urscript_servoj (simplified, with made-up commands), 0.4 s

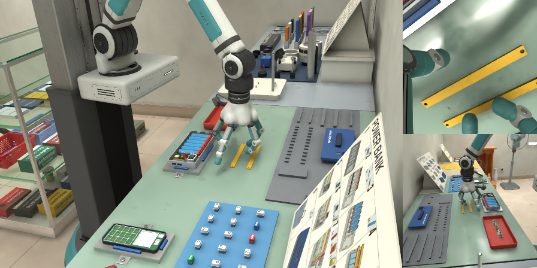R joints 9 31 113 -1 37 -21, 531 -73 786, -3 0 -100, 97 23 -3, 59, tips 0 -46 147, 112 -37 129, 19 26 134, -20 28 136, -112 -36 129. Torso joints 597. Base. Camera 972 -1015 1343, -46 77 -44, 87 48 -7
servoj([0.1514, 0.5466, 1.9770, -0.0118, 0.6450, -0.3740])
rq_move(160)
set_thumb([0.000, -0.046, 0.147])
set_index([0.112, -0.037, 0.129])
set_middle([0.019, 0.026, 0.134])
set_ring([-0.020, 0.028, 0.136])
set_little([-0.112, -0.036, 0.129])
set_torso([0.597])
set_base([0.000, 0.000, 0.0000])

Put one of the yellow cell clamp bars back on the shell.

servoj([0.1466, 0.5575, 1.9788, -0.0230, 0.6293, -0.3075])
rq_move(203)
set_thumb([0.000, -0.027, 0.132])
set_middle([0.013, 0.018, 0.132])
set_ring([-0.013, 0.017, 0.133])
set_base([0.000, 0.000, -0.0002])
